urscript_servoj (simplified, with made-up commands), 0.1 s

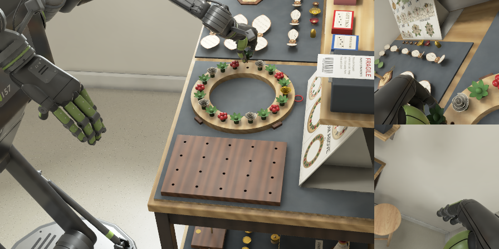R joints 106 45 -51 102 -101 115 -131, 446 -227 499, 0 0 -100, 100 0 0, 96, tips 15 -12 123, 21 106 124, 4 106 125, -13 107 122, -28 104 102. L joints 45 73 -60 88 37 -77 97, 451 577 68, 1 4 -100, -28 -96 -4, 6, tips 15 -32 124, 16 -60 125, 7 -45 62, -10 -43 56, -22 -42 51. Torso joints 451. Base. Camera 1036 -837 1217, -37 63 -68, 90 43 -9
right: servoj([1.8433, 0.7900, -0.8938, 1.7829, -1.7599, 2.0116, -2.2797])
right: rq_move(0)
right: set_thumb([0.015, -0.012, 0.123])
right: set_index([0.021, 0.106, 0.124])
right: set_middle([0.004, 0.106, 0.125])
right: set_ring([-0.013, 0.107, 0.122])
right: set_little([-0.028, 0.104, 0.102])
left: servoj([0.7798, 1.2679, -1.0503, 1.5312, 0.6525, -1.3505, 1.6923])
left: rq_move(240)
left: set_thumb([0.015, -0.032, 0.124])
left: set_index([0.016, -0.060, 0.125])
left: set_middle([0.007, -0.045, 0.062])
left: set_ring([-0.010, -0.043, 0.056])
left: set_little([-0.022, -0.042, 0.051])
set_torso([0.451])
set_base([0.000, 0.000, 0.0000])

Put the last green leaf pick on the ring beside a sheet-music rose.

right: servoj([1.8436, 0.7905, -0.8933, 1.7839, -1.7593, 2.0120, -2.2794])
left: servoj([0.7707, 1.2623, -1.0536, 1.5297, 0.6405, -1.3436, 1.7062])
left: rq_move(255)
left: set_thumb([0.016, -0.040, 0.122])
left: set_index([0.017, -0.053, 0.123])
left: set_middle([0.007, -0.045, 0.063])
set_base([0.000, 0.000, -0.0001])
